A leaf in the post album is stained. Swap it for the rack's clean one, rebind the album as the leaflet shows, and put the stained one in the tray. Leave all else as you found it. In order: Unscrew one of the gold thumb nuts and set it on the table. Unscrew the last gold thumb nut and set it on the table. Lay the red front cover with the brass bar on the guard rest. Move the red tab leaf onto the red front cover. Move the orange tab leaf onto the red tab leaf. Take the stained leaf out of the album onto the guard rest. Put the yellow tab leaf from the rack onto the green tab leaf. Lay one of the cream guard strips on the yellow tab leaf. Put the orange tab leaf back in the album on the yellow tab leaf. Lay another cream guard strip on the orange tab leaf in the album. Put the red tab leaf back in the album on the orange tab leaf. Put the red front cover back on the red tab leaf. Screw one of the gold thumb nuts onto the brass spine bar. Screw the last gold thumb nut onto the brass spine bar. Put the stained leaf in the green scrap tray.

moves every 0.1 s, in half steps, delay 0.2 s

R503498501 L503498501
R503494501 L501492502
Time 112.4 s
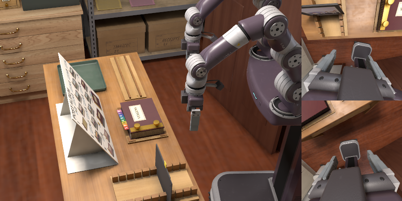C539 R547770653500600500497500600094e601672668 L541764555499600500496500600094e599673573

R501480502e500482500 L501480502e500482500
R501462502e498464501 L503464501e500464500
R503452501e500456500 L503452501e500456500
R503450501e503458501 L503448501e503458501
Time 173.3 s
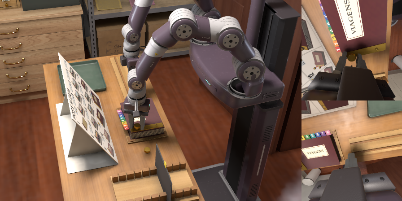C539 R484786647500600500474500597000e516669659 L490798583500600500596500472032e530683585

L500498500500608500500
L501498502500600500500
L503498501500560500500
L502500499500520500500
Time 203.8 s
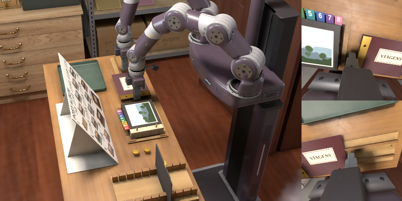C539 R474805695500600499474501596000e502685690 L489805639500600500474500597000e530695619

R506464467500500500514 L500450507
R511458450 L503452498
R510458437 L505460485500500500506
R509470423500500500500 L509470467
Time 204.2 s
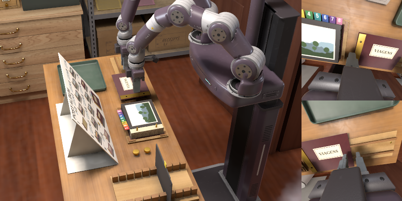C539 R475798690500600499474500596028e505679687 L489795640499600500474500597000e532689619

R510484413 L513480451499500498507
R513492403 L519482432
R515496397 L523480415500500500503
R516498394 L528480403
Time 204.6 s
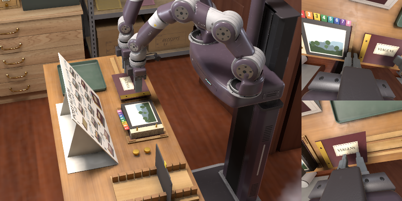C539 R477793673499600500474500597028e509674676 L491790632500600500474500597007e535683614

R515498393 L529478401500500500504
R513498394 L528478399
R513500394 L528478399499500498504
R513500394 L528480399
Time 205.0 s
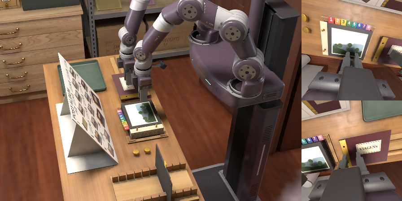C539 R480792652500600500474499597028e511674661 L496786613499600501474499597014e539675603

R512498392 L528480399497498499503
R515500393 L528478399
R515500393 L527478397497500499504
R511498395498498501500 L528480399
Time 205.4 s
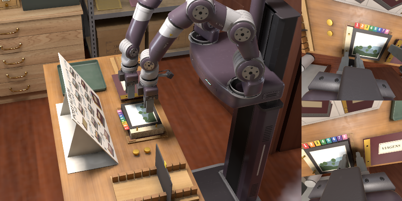C539 R482792629499600500474500597028e514676648 L502781591499600501474499596021e544669590

R510500397 L527480402497500499503
R511500406 L524480405498498501500
R510500425 L523482415496498505500
R508500445 L520482422488500516500
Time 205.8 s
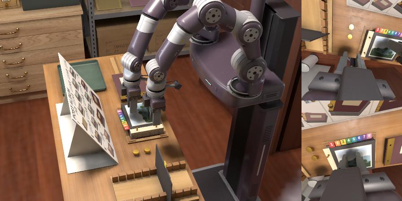C539 R485792605499600501473499596028e517682635 L508777568499600500474499596028e549665578

R505500465 L517484428484500528500
R503498485 L518484430480498530500
L518482430476496530500
R501500502 L518482430475496528500
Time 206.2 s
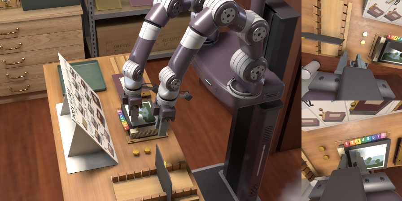C539 R486792592499600500473500596028e519686628 L513773548484598493473503596028e558661572

L517482428475494528500
L517482428475492528500
L520480426477492529500
Re499500498 L521480433479494528500e542522501
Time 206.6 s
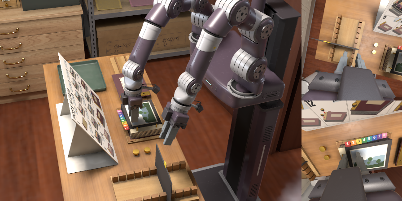C539 R486792591499600500473500596028e519686628 L516770533465590474467514593028e566660570

L516484447484496525500e529520495
L511490466490498527500e508512477
L507498480494500529500e499514466
L505506488494504533500e500528461
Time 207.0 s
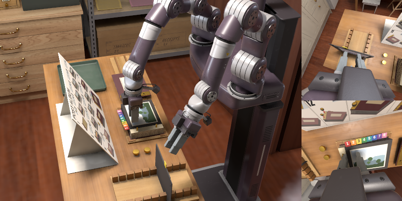C539 R487792591499600500473500596028e519686628 L520767521451578463461518590028e573663569

L506508494496506537500e502534451
L507506496499510538500
L507506496499512535500
L507506496501514534500
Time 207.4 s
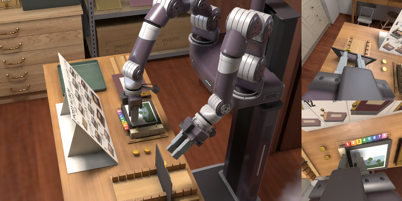C539 R486792591499600500473500596028e519686628 L521769517430560462460511591028e573667560

L508506498501518534500
L510506497498516536500
L511508496496512537500
L513508495493506536500
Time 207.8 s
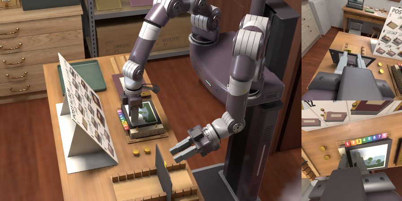C539 R486792591499600500473500596028e519686628 L523770516413540471470502595028e577678546

L514506492491502537500
L511506491490500535500
L512506493492500530500
L508502498495500519500
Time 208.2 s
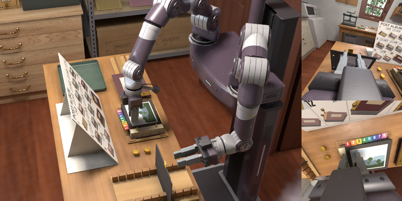C539 R486792591499600500473500596028e519686628 L525772514404512474474500597028e582695535

hold
L502498503
hold
hold
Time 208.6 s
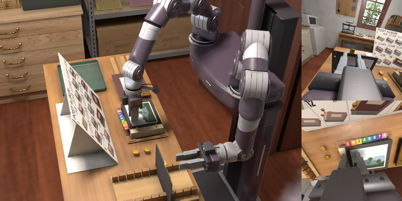C539 R486792591499600500473500596028e519686628 L527773513403500474474500597028e583705531

hold
hold
L500498504
hold
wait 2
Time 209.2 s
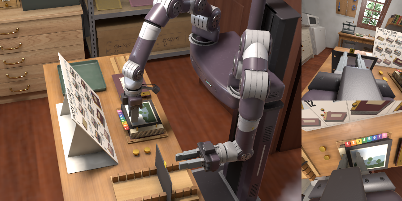C539 R486792591499600500473500596028e519686628 L527773513403501474474500597028e583705531

R495504499
R484512493
R474522487
R468528484
R471526486500502500500
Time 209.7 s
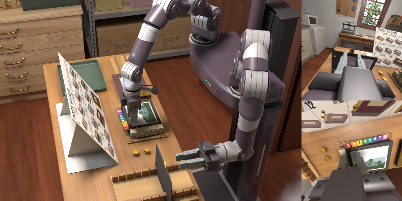C539 R485794590499600500473500596028e517688627 L527773513403501474474500597028e583705531

R482522492
R492520498
R498518501
R501510502
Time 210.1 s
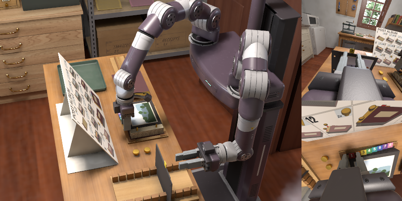C539 R479800587500600500474500597028e514696624 L526773513403501474474500597028e583705531

hold
hold
R501498502500500500497
R501498502500500500496
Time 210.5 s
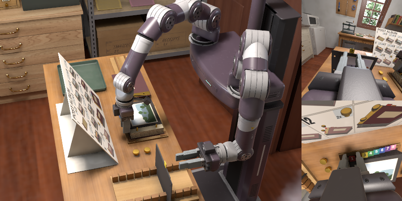C539 R478803587500600500474500597028e513698624 L527773513403501474474500597028e583705531

hold
R502498503498500501497
hold
R502498503500500500497
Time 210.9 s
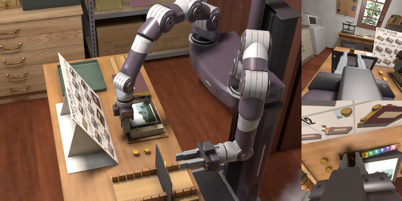C539 R478803587499600500474500597021e513698624 L527773513403501474474500597028e583705531

hold
hold
hold
R501498502
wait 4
R499498503
hold
hold
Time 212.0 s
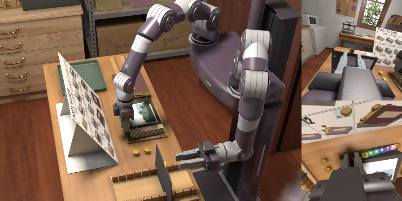C539 R478802587499600500474500597019e513698624 L527773513403501474474500597028e583705531

hold
R502498503500500500491
R502498503500500500491
R502498503500500500491
hold
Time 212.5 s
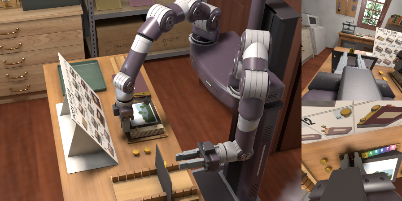C539 R478802587499600500474500597019e513698624 L527773513403501474474500597028e583705531

R501492502
R501484502
R501478502
R502476503
R502478503
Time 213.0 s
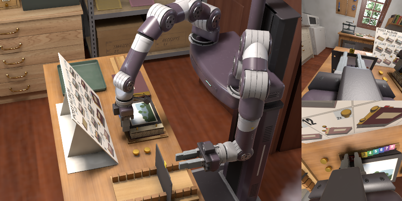C539 R478801587499600500474500597018e513697624 L526773513403501474474500597028e583705531

R501480502
R501488502
hold
hold
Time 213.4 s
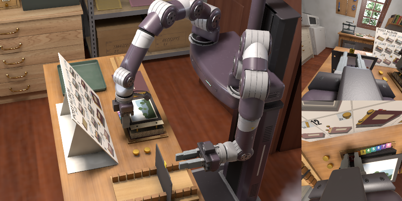C539 R478797587499600500474500597018e514694625 L527773513403501474474500597028e583705531

R499498510
R498498520
R496498532
R492496542
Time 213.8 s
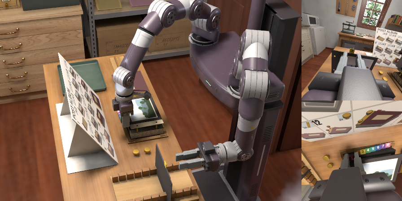C539 R478796587499600500474500597018e514694625 L527773513403501474474500597028e583705531

R490498552
R489498557
R486498561502500499500
R487498563
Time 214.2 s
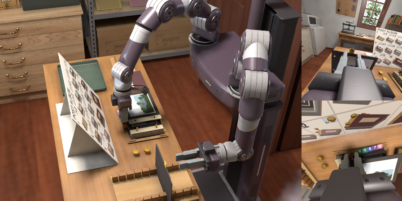C539 R476796596499600500474500597018e512691630 L527773513403501474474500597028e583705531

R487496563
R487498563
R487498563
R487498563
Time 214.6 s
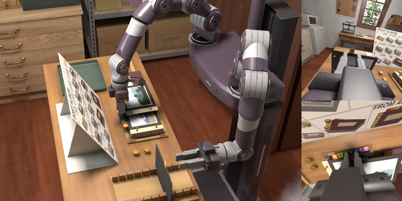C539 R473796609500600500474500597018e509687637 L527773513403501474474500597028e583705531

R487498563502500499500
R487498563
R487498563
R487498563
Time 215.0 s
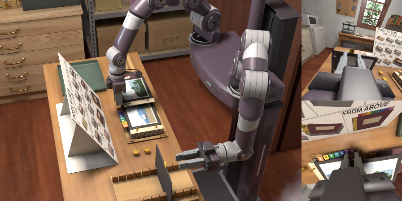C539 R469796623500600500474500596018e506685644 L527773513403501474474500597028e583705531

R487500563
R489504557
R490510552
R491512544
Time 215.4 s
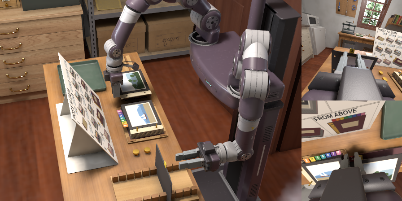C539 R467796635500600500474500596018e504684652 L527773513403501474474500597028e583705531

R492516542
R492520539
R493522536
R496522532
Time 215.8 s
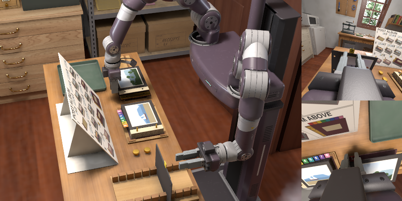C539 R464800646500600500474500596018e501685658 L527773513403501474474500597028e583705531

R496518525
R498514517
R500512509
R500510504
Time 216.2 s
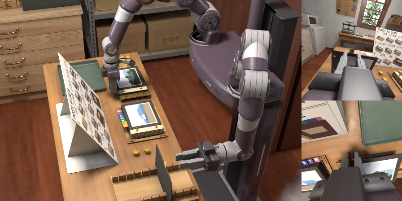C539 R462805653500600500474500596018e497689661 L526773513403501474474500597028e583705531

R501506502
R501500502500500500515
R501498502499500498510
hold
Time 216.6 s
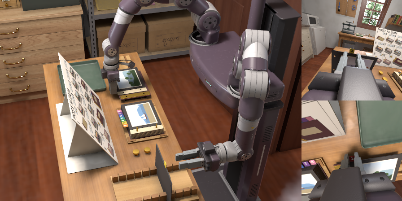C539 R462808654500600501474499597018e496691662 L526773513403501474474500597028e583705531

R501498502500500500500
hold
R503488501
R503478501
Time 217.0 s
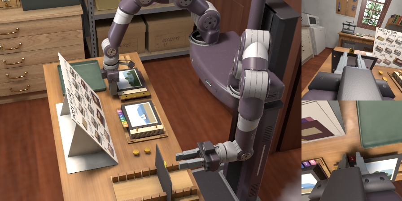C539 R462807654501600500474500597028e496691662 L526773513403501474474500597028e583705531

R503476498
R505476493
R509468483
R510460473
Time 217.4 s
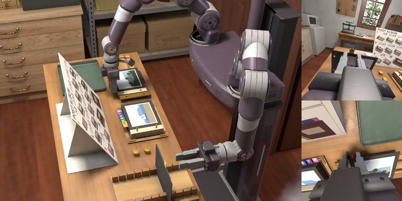C539 R462804654500600500474500596028e498688662 L527773513403501474474500597028e583705531

R516460463
R521466456
R524480445
R528492436
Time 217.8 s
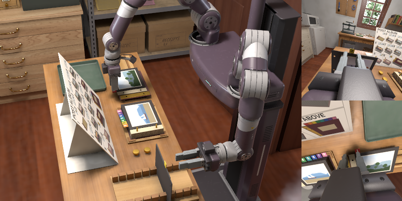C539 R464796648500600501474499597028e502682659 L526773513403501474474500597028e583705531

R531496425
R534498414
R536500410
R536500410498498501500
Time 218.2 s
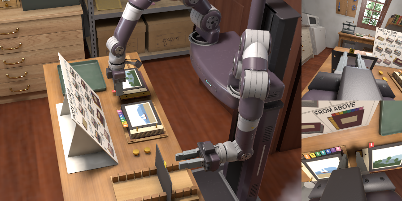C539 R470793633500600501474499597028e507681650 L526773513403501474474500597028e583705531

R537498412
R535498413
R531500425
R525500439
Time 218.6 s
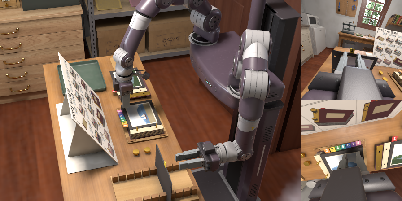C539 R478793612500600501473499596028e513682639 L527773513403501474474500597028e583705531

R519500457
R512498472
R507498489
hold
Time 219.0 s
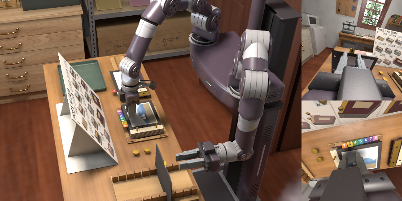C539 R484794599500600501473499596028e517685631 L527773513403501474474500597028e583705531

hold
R492506498
R484514493
R474522487498502501500
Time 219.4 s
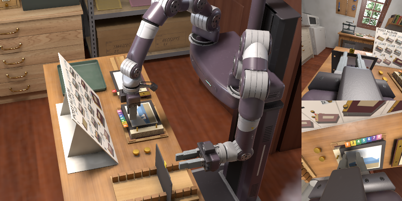C539 R485793596500600500473500596028e517685630 L527773513403501474474500597028e583705531

R468526484
R474526487
R484522493
R492520498
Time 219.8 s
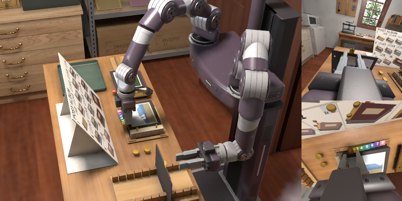C539 R479798593500600500474500597028e514692628 L527773513403501474474500597028e583705531

R498518501
R501510502
hold
R501500502500500500497
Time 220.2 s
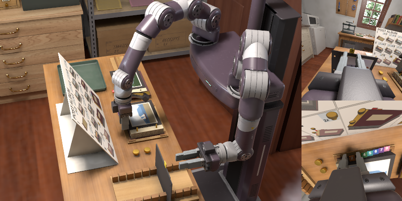C539 R477803592500600500474500597028e512697626 L527773513403501474474500597028e583705531

R501500502500500500496
hold
R501500502498500501497
hold
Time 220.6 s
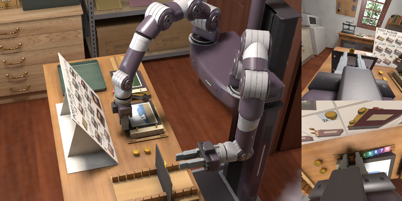C539 R477804592500600500474500597025e512698626 L527773513403501474474500597028e583705531

R503500501499500498497
hold
R501500502500500500497
hold
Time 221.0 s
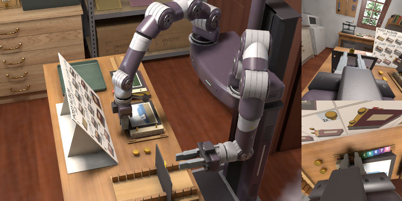C539 R477804592500600500474500597019e511698626 L527773513403501474474500597028e583705531

hold
R501500502498500501496
R501500502498500501509
hold
R501500502500500500500
hold
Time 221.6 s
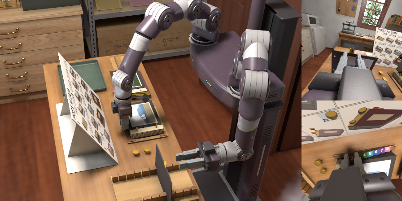C539 R477804592500600500474500596019e511698626 L527773513403501474474500597028e583705531

hold
hold
R501500502500500500490
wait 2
R501498502
R501494502
R501488502
